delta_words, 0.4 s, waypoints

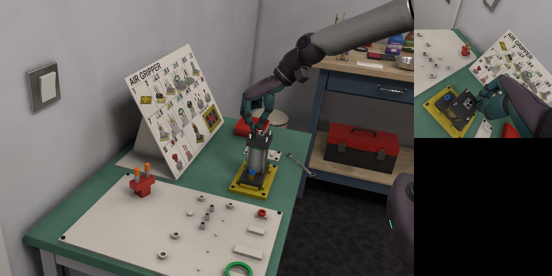R 155 436 945, 1 100 0, -100 1 9, 0, tips 15 38 124, 24 54 126, 6 53 125, -10 42 56, -22 42 51. Base. Camera 588, 3 46 89, 100 -6 0

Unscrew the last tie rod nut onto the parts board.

R left 1 ccw 30 tipleft 1 close 1t501504499i499497499m500498499r500500500l500500499 B500500500
